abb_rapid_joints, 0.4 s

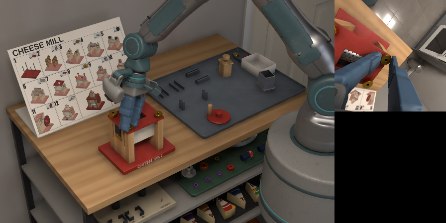R joints -43 34 106 31 37 -5, 387 440 158, -13 31 -94, -38 86 33, 24. Torso joints 269. Base. Camera -759 1073 1165, 67 -45 -59, -56 -83 1
MoveAbsJ [-43.2,33.6,105.9,30.8,37.4,-4.8], vmax, fine, tool0;
g_MoveTo 23.5;
Set_torso [269.1];
Set_base [0.0,0.0,0.0];

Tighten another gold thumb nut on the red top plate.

MoveAbsJ [-43.4,33.5,108.9,34.5,32.0,0.6], vmax, fine, tool0;
g_MoveTo 0.0;
Set_base [0.0,-0.2,0.0];
